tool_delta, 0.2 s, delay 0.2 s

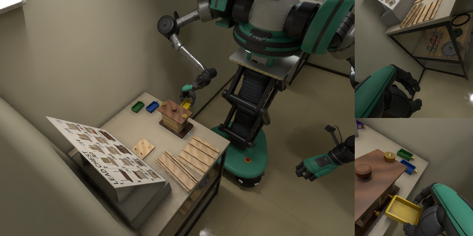R -19 797 749, -10 97 -24, -83 5 55, 24, tips 15 20 124, 16 74 125, 7 45 63, -10 42 56, -22 42 51. L 457 827 336, 0 100 0, 98 0 18, 13, tips 15 -33 124, 24 -61 125, 7 -61 125, -10 -40 66, -21 -39 60. Base. Camera 1672, -7 78 63, 100 9 0

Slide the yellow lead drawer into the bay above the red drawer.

R516473507500500500485t502522494i503478494r500500500l500500500 Lt500500500i501499500m500500500r500500500l500500500 B500500500
